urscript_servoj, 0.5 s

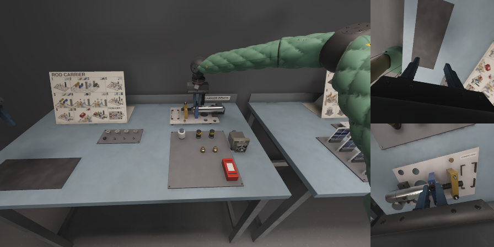R joints 109 24 -117 85 -71 73 -129, 882 -67 113, 0 0 -100, -5 100 0, 17. L joints 76 96 -64 117 97 -100 -65, 527 638 215, 0 0 -100, 100 6 0, 62. Torso joints 623. Base. Head 0 38. Camera 148 5 539, 79 0 -62, 0 -100 0
servoj([1.8938, 0.4258, -2.0482, 1.4759, -1.2406, 1.2663, -2.2561]) # right
rq_move(216) # right
servoj([1.3345, 1.6828, -1.1253, 2.0494, 1.6900, -1.7373, -1.1302]) # left
rq_move(112) # left
set_torso([0.623])
set_base([0.000, 0.000, 0.0000])
set_head([-0.0026, 0.6580])

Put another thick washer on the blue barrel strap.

servoj([1.8896, 0.4265, -2.0489, 1.4741, -1.2432, 1.2637, -2.2576]) # right
rq_move(255) # right
